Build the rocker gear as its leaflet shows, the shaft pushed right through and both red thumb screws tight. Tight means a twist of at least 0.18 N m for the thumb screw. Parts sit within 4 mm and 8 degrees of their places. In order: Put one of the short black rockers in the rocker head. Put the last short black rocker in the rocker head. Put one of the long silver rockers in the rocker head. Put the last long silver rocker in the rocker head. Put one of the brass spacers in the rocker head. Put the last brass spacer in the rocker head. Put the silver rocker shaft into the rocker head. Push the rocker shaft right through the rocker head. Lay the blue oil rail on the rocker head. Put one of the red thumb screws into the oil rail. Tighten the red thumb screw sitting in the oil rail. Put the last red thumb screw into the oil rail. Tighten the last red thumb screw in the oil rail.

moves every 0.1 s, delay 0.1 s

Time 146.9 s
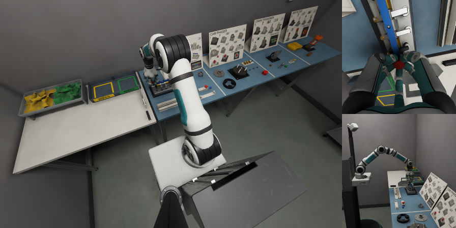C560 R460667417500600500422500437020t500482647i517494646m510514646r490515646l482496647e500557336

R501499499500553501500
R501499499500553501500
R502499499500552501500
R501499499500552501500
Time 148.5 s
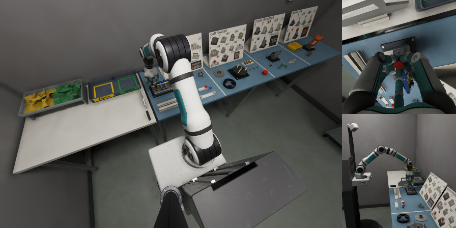C560 R460668417500600500577500564020t500482647i517494646m510514646r490515646l482496647e500556336

R502499499500553500500
R502499499500553500500
R501499499500552500500
R501499499500552500500t500516491i480506488m488483489r510482488l524504486
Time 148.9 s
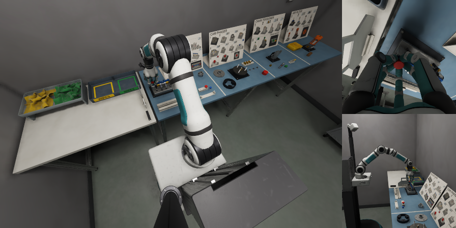C560 R460668417500600500599500490020t500482647i517494646m510514646r490514646l483495647e500557336

R501499499501546500500t500508496i490503495m494492495r504491495l512501494
R501499499501536500500t500499500i499500500m500499500r500499500l501500500
R501499499500523500500i501500500m500501500r500501500l500499500
Rm500501500l500500499
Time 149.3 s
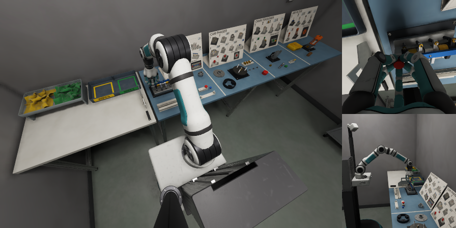C560 R460667418500600501572500431021t500481647i517494647m511515647r489515646l482495648e500556336

R501500499500502500500t500500499i500500499m500501499r499500499l500499499
Rt500499499i501500499m500501499r499501499l499499499
Rt500495499i505499499m503504499r496504499l495497499
Rt500493500i507499500m504506500r495505501l493497500
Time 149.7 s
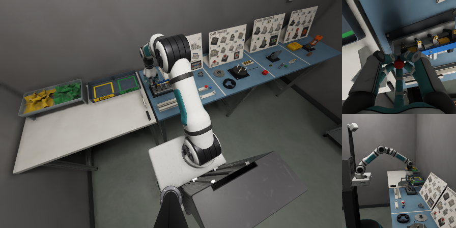C560 R460668417500600500566500425025t500479647i519493647m512516646r489516646l480495647e500556336

R501499500500498500500t500495500m503505500r497504501l495498500
R501499500500481500500t500498500i503499501m501502501l498499500
R502499500500461500500
R502499499500450500500t500501500i499500500
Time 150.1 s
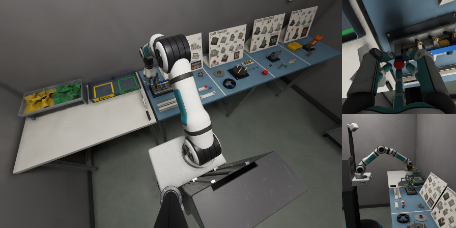C560 R460668417500600500574500432036t500473646i525492647m515521646r485521646l475492647e500557336

R501498499500447500500
R501498499500447500500
R501499500500447500500
R501499500500447500500
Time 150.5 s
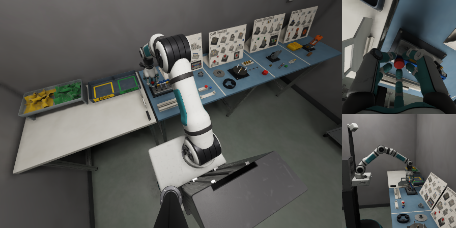C560 R460667417500600500600500502036t500474646i525492647m515521647r485521646l475492646e500556336

R501499500500447500500
R502499499500447500500
R502499499500447500500
R501499500500447500500
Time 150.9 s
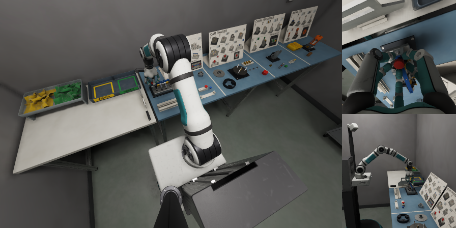C560 R460668417500600501561500579036t500474646i525492647m515521647r485521646l475492646e500556336

R501499500500447499500
R501499499500447499500
R501499499499447500500
R501499499499447500500
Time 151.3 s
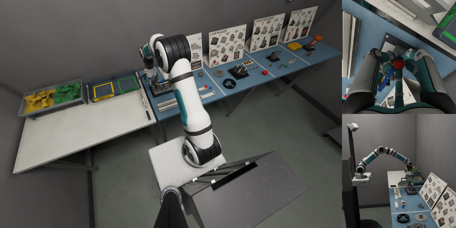C560 R460668417500600501496499600036t500474646i525492647m515521647r485521646l475492646e500556336

R501499500500447500500
R501499500500447500500
R502499499500447500500
R502499499500447500500
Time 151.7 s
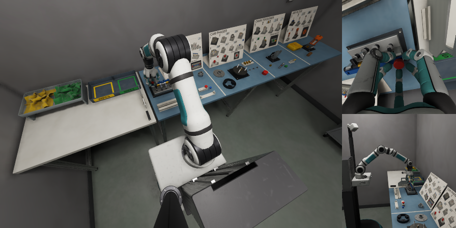C560 R460668417500600500426500568036t500474646i525492647m515521647r485521646l475492646e500557337

R501499499500447500500
R501499500500447500500
R501499500500446500500
R501499499500446500500
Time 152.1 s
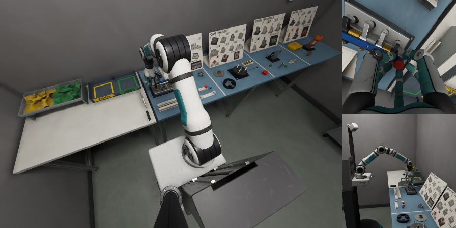C560 R460668417500600500400500495036t500474646i525492647m515521647r485521646l475492646e500557337

R501499499500447500500
R501499499501447500500
R501499500501447500500
R501499499500447500500m499499500
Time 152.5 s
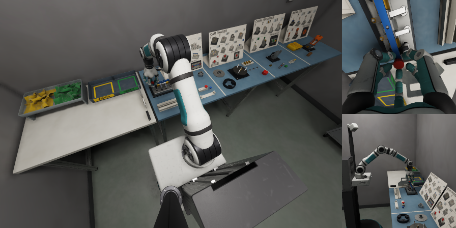C560 R460668417500600500434500425036t500474646i525492647m515521647r485521646l475492646e500556336

R502499499500448500500t500504500i496501500m497496500r502497500l504501500
R502499500500449500500t500505500i495502500m497496500r502496500
R501499500500464500500t500505500i495502500m497495500r502496500l505501500
R501499499500485500500t500505500i495502500m497495500r503496500l505502500
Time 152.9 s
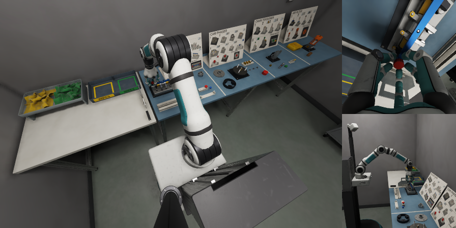C560 R460668417500600500505500400030t500477646i522493647m513518647r486519646l477493647e500556336

R501499499500505500500t500505500i495502500m497495500r503496500l505502500
R501499499500519500500t500499500i495502500m499499499r503496500l505502500
R501499499500533500500t500502499i497501499m497497498r501499499l502501499
R501500499500545500500t500509495i489504493m492490493r506492494l510503494
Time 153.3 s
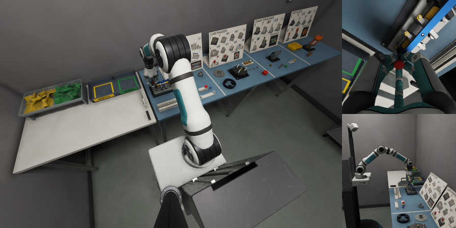C560 R460667417500600500506500400023t500480647i518494648m512515648r489516647l481494647e500557336

R501500500500551500500t500515493i481507488m487483489r510485490l518505489
R501499500500552501500t500517491i477508485m485480485r513482487l523506486
R501499499501553501500i478508486r512482487
R501498499500553500500
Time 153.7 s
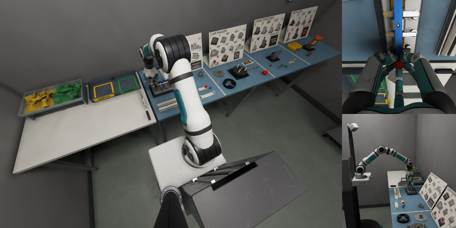C560 R460668417500600500439500421020t500482646i517494647m510514647r490515646l482495646e500557337

R501498499500553500500
R502499500500553500500
R502498499500552501500
R502498499500552501500
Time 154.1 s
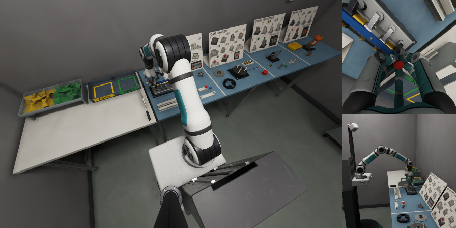C560 R460668417500600500401500487020t500482646i517494647m510514647r489515646l482495646e500557336

R502499499500553500500
R502498499500553500500
R502498499500553500500
R502499499500552500500
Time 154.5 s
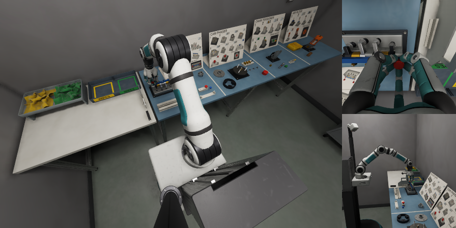C560 R460668417500600500421500561020t500482646i517494647m510514647r489515646l482495646e500557336

R502498499500552500500
R502498499500553500500
R502499499500553500500i479509486m487480485l522504486
R502498499501553501500
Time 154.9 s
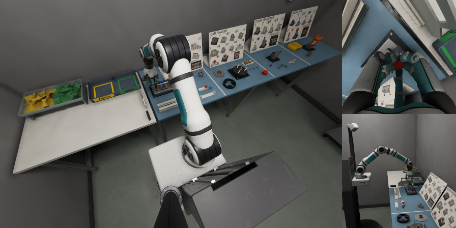C560 R460668417500600500487500599020t500482646i517494647m510514647r490515646l483495646e500557336

R502498499501552501500
R502498499500552500500
R502498499499553500500
R502498499500553500500
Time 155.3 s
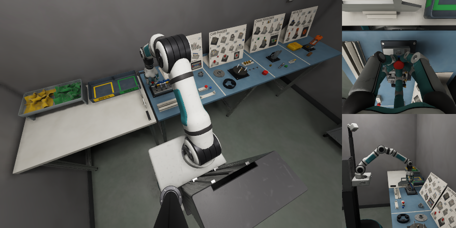C560 R460668417500600500568500573020t500482646i517494647m511514647r490515646l483495646e500557336

R502498499500553500500
R501498499500552500500
R501498499500552500500
R501498499501553500500
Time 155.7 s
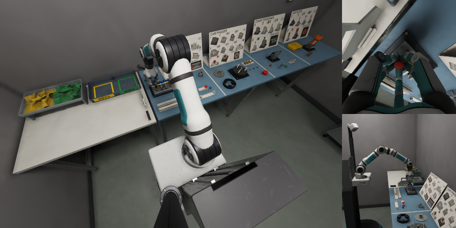C560 R460668417500600500600500504020t500482646i517494647m511514647r490515646l483495646e500557337

R501498499501553500500
R501498499500548501500t500509496i488505493m492489493r507490494l513503494
R501498499500538501500t500501500i499501500m499499500r501499500l501500500
R501498499500525500500t500499500i501500500m500501500r500501500l499500500
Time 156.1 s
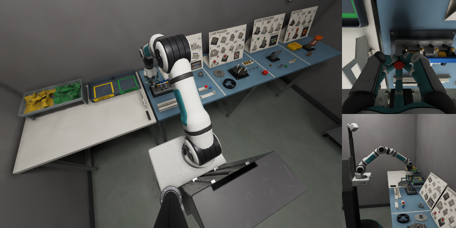C560 R460668417500600500581500442020t500482646i517494647m511514647r490515646l483495646e500557336

R501499499500512500500r500500499
Rt500500499i500500499m500500499r499500499l500500499
Rt500499499i500500499m500500499r499500499l499499499
Rt500496499i504499499m502503499r497503499l496498499
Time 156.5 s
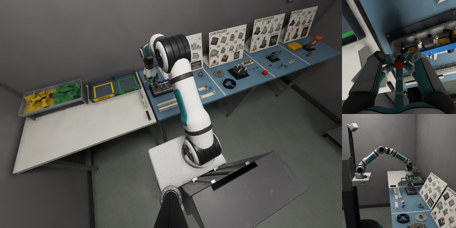C560 R460668417500600500565500424024t500480647i519493647m512516647r489516646l481495647e500556336

Rt500493499i507498499m504506499r496505500l494497500
R501499499500498500500t500495500i506499500r497504501l496498501
R501499499500483500500i503499500m502503500
R502499500500463500500t500500501
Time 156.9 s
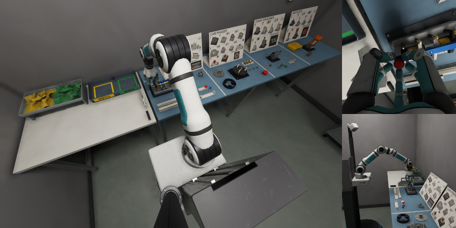C560 R460668417500600500566500425035t500474646i524492646m515520646r486520646l476492646e500557336

R502499500500451500500
R501499500500447500500
R501499499500447500500
R501499499500447500500
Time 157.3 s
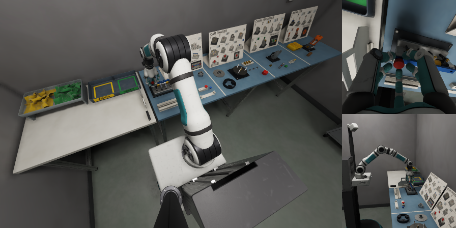C560 R460668417500600500598500481036t500474647i525492646m516521646r485521646l476492647e500557337

R501499499500447500500
R501499500500447500500
R502499500500447500500
R502499499500447500500
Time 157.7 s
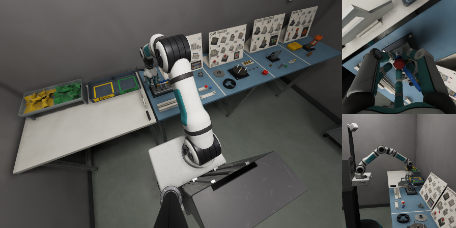C560 R460668417500600500583500556036t500474647i525492646m516521646r485521646l476492647e500557337

R501499499500447500500
R501499500500447500500
R501499500500447500500
R501499499500447500500
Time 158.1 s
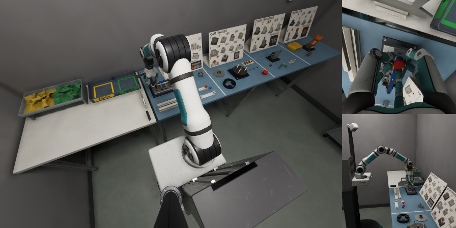C560 R460668417500600500518500598036t500474647i525492646m516521646r485521646l476492647e500557337

R501499499500447499500
R501499499500447499500
R501499500500447500500
R502499500500447500500
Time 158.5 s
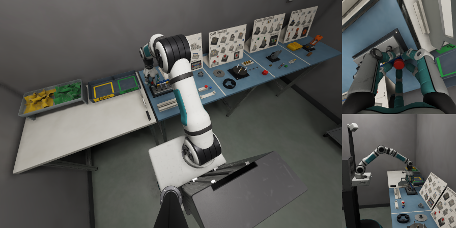C560 R460668417501600500443500582036t500474647i525492646m516521646r485521646l476492647e500557337

R502499499500447500500
R501499499500447500500
R501499499500447500500
R501499500500447500500
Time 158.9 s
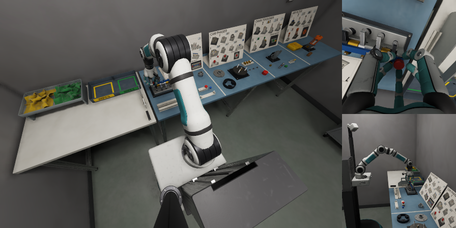C560 R460668417500600500400500507036t500474647i525492646m516521646r485521646l476492647e500557337

R501499500500447500500
R501499499500447500500
R501499499500446500500
R501498499500446500500
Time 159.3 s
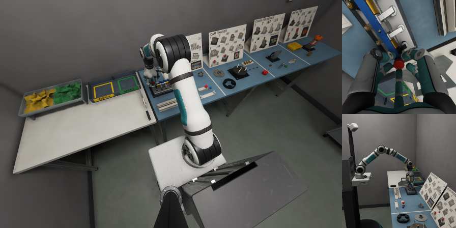C560 R460668417500600500425500434036t500474647i525492646m516521646r485521646l476492647e500557337

R502499500500447500500t500501500
R502499500500448500500t500504500i497501501m498498501r502497501l504502500
R501499499500449500500t500505500i496501501m497497501l505502500
R501499499501462500500t500505500i496502500m497496500r503496500l505502500
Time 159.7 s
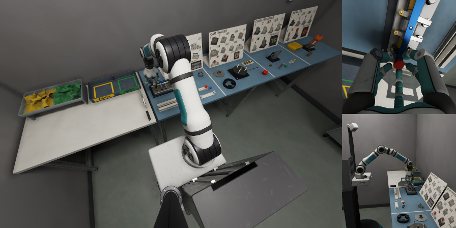C560 R460668417500600500485500401035t500475647i525492646m515521647r485520647l476492647e500557337

R501499499501482500500t500505500i494502500m496495500r504495500l506502500
R501499499500503500500t500505500i494502500m496495500r504495500l506502500
R501499499500518500500t500501499m497495499r504495499l501500499
R502499499500532500500t500502499i498501499m499498499r501497499l503501499
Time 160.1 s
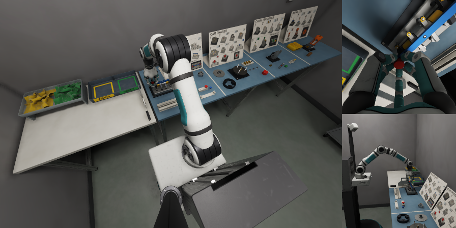C560 R460668417500600500512500401023t500480648i519494648m511516648r489516648l481494648e500557336

R502500499500544501500t500509496i490504494m493492494r506490494l512503494
R502500500500551501500t500515493i483507489m489487490r510485489l520506489
R502499500500553500500t500518490i477508485m486481486r514480484l525507484
R501499499500553500500i478508486l525507484
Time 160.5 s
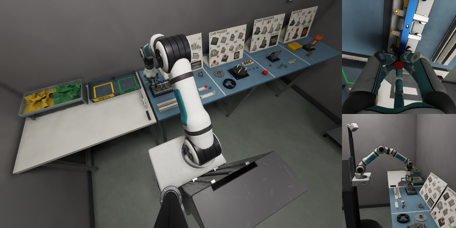C560 R460668417500600500457500410020t500481647i517494647m510515646r490515647l482495647e500556336

R501498499500552500500r513479485
R502498499500552500500
R502498499500553500500i479507487
R502498499500553501500
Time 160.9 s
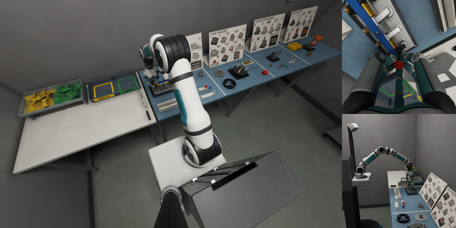C560 R460668417501600500403501475020t500482647i517494646m510514646r490515647l482495647e500557336

R502498499500552501500
R502498499500552500500
R502498499500553500500
R502498499500553500500
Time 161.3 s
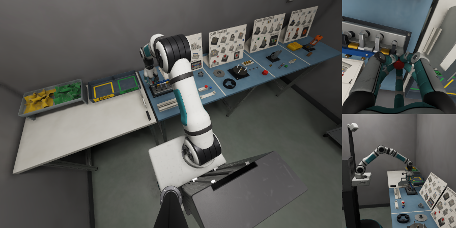C560 R460668417500600500409500542020t500482647i517494646m510514646r490515647l483495647e500557336

R502498499500553501500
R502498499500553501500
R502498499500552500500
R501498499500552500500m485482486r512478485l524506485
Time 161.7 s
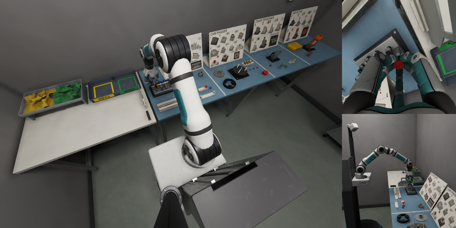C560 R460668417500600500475500597020t500482647i517494646m511514647r491515647l483495647e500557336

R501498499500553501500
R502498499500553501500
R502498499500553500500
R502498499500552500500
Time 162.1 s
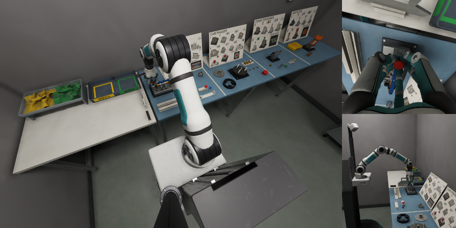C560 R460668417500600500542500591020t500482647i517494646m510514646r490515647l483495647e500557336

R501498499500552500500
R501498499500553500500
R501498499501553500500
R501498499501553500500
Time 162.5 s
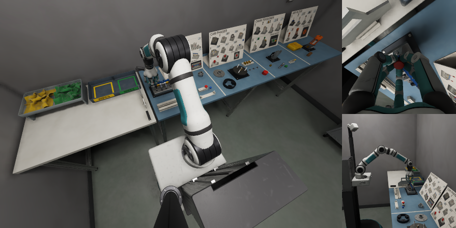C560 R460668417501600500597500525020t500482647i517494646m510514646r490515647l483495647e500557336

R501498499500552501500
R502498499500552501500
R501498499500549500500t500510495i487505493m491489493r507486492l515504492
R501498499500540500500t500502499i498501499m498498499r501498499l503501499
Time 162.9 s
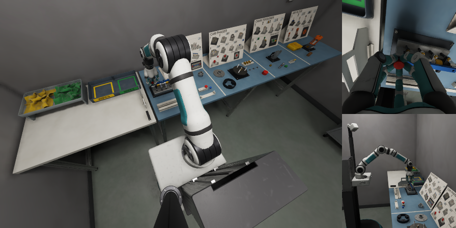C560 R460668417500600500587500450020t500482647i517494646m510514646r490515647l483495647e500557337

R501498499501527500500t500499500i501500500m500501500r500501500l499500500
R501499499501513500500m500501500
Rt500500499i500500499m500501499r500500499l500500499
Rt500500499i500500499m500501499r499500499l500500499
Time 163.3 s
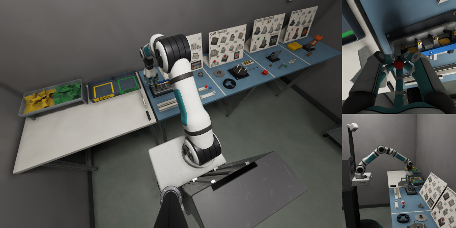C560 R460668417500600501566500425024t500480647i519493647m512516647r490517647l481494648e500556336

Rt500496499i503499499m502503499r497503499l497499499
Rt500493500i507498500m504506500r494506500l493497500
Rt500494500m503505500r496505500l494497500
R502499500500486500500t500498500i503499500m502503500r498502500l497498500
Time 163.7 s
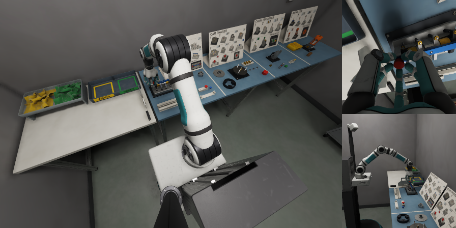C560 R460668417500600501566500425036t500474647i524492646m515521646r485521647l476492647e500557336

R502499500500466500500
R501499499500453500500
R501499499500448500500
R501499499500447500500
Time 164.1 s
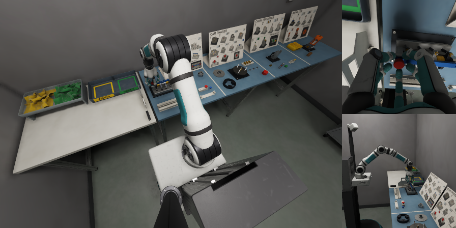C560 R460668417500600501595500467037t500474646i525492646m515521646r485521647l475492647e500557336

R501499500500447500500
R501499500500447500500
R502499499500446499500
R502499499500446499500
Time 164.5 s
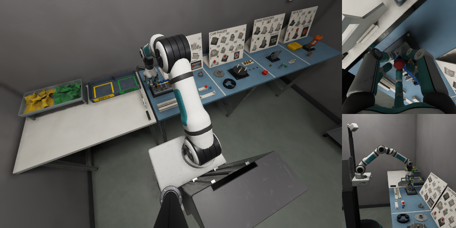C560 R460668417500600501590500545036t500474646i525492646m515521646r485521647l475492647e500557337

R501498499499447500500
R501499500499447500500
R501499500500447500500
R501499500500447500500
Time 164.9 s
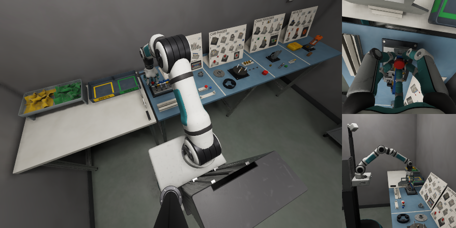C560 R460668417500600500531500595036t500474646i525492646m515521646r485521647l475492647e500557337

R501499499500447500500
R501499499500447500500
R501499499500447500500
R501499500500447500500
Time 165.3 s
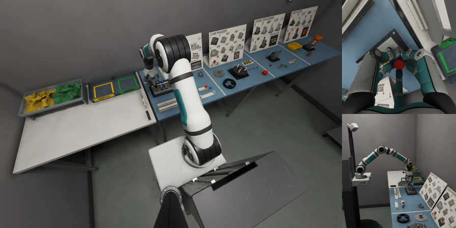C560 R460668417500600500454500589036t500474646i525492646m515521646r485521647l475492647e500557337

R502499500500446500500
R502499499500446500500
R501499499500447500500
R501499499500447500500
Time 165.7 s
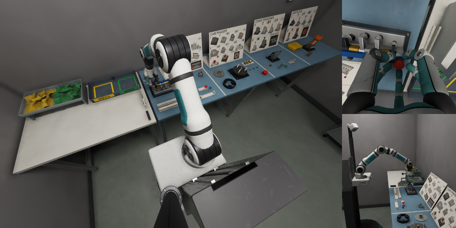C560 R460668417500600500404500529036t500474646i525492646m515521646r485521647l475492647e500557337

R501499499500447499500
R501499500500447499500
R501499500500447500500
R501499499500447500500
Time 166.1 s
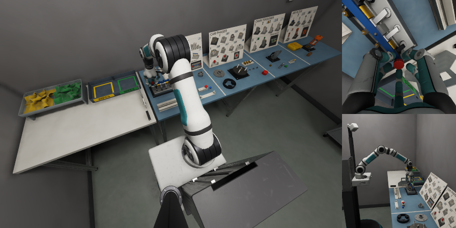C560 R460668417501600500412501452036t500474646i525492646m515521646r485521647l475492647e500557337

R501498499500447500500l501501500
R501499499500448500500t500504500i497501500m498497500r502497500l504502500
R502499500500450500500i496502500r503496500l505502500
R502499500500465500500t500504500m498496500r503496500l505502500
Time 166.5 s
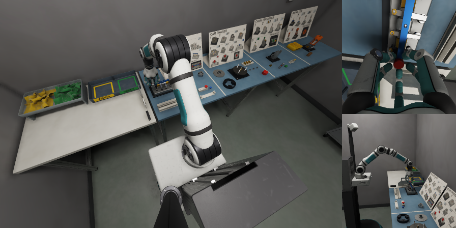C560 R460668417501600500471500404033t500476646i524492646m515520646r486520647l477493647e500557337

Rt500504500i496502500m498496500r503496500l505502500
R501499499500505501500t500504500i496501500m498496500r503496500l505502500
R501499499500519501500t500504500i496501500m497497500r503496500l501500499
R502499499500533500500t500499500i496501500m497497500r500499500l500500499
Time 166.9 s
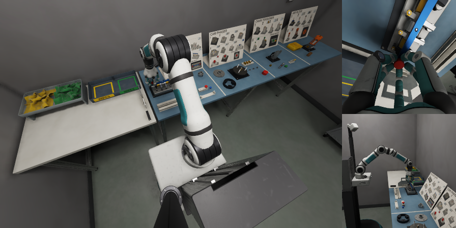C560 R460668417500600500480500402024t500480647i519493647m512516647r489516647l481495647e500557337

R502500499500545500500t500502499i498501499m498499499r501497498l505501498
R501500499500552500500t500508495i490504494m494492494r507489493l514504493
R501499500500553500500t500515492i483506489m490486489r512483488l522506488
R501499500500553500500t500517491i480508487m487483487r514480485l524507485
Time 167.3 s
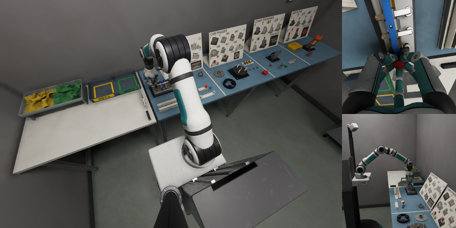C560 R460668417500600500427500432021t500481646i517494646m511514646r490515647l482495647e500557337

R502499499500554500500t500516492r513480486
R502498499500554500500t500515492r512480486l523506486
R501498499500553501500l523505486
R501498499500553501500
